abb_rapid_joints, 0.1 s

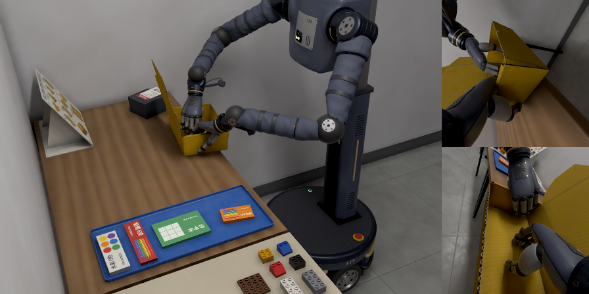R joints 49 41 -71 96 62 -45 -5, 524 -107 820, 1 1 -100, 58 81 2, 40, tips 15 19 124, 21 74 126, 5 74 126, -12 74 121, -27 77 109. L joints 33 26 -51 91 52 -44 -66, 573 34 825, 61 -4 -79, 7 100 0, 4, tips 17 -43 122, 21 -61 124, 4 -62 124, -12 -63 121, -27 -64 109. Torso joints 727. Base. Camera 1060 1442 1733, -32 -79 -52, -91 40 -5
T_ROB_R: MoveAbsJ [48.7,41.5,-71.3,95.6,62.0,-45.2,-4.8], vmax, fine, tool0;
T_ROB_R: g_MoveTo 39.8;
T_ROB_R: Set_thumb [15.2,19.3,124.2];
T_ROB_R: Set_index [21.0,74.4,125.6];
T_ROB_R: Set_middle [4.5,73.8,125.5];
T_ROB_R: Set_ring [-12.4,74.5,121.5];
T_ROB_R: Set_little [-27.0,77.0,108.8];
T_ROB_L: MoveAbsJ [33.2,26.0,-51.1,90.9,52.0,-44.2,-66.1], vmax, fine, tool0;
T_ROB_L: g_MoveTo 3.7;
T_ROB_L: Set_thumb [17.2,-42.8,122.0];
T_ROB_L: Set_index [21.1,-61.0,123.8];
T_ROB_L: Set_middle [4.0,-62.1,123.8];
T_ROB_L: Set_ring [-11.5,-62.8,121.3];
T_ROB_L: Set_little [-26.9,-63.8,108.7];
Set_torso [727.2];
Set_base [0.0,0.0,0.0];

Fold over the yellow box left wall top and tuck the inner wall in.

T_ROB_R: MoveAbsJ [48.9,40.9,-71.5,94.6,62.8,-45.4,-5.5], vmax, fine, tool0;
T_ROB_R: g_MoveTo 41.2;
T_ROB_R: Set_thumb [14.9,19.1,124.2];
T_ROB_R: Set_index [21.1,74.3,125.7];
T_ROB_R: Set_middle [4.8,76.6,126.3];
T_ROB_R: Set_ring [-12.4,74.6,121.4];
T_ROB_R: Set_little [-27.1,77.1,108.8];
T_ROB_L: MoveAbsJ [32.0,25.8,-51.6,88.4,52.4,-39.9,-69.6], vmax, fine, tool0;
T_ROB_L: g_MoveTo 0.0;
T_ROB_L: Set_thumb [20.2,-72.8,104.1];
T_ROB_L: Set_index [20.1,-46.0,117.8];
T_ROB_L: Set_middle [4.0,-55.1,120.8];
T_ROB_L: Set_ring [-12.5,-58.8,120.3];
T_ROB_L: Set_little [-27.5,-62.9,108.4];
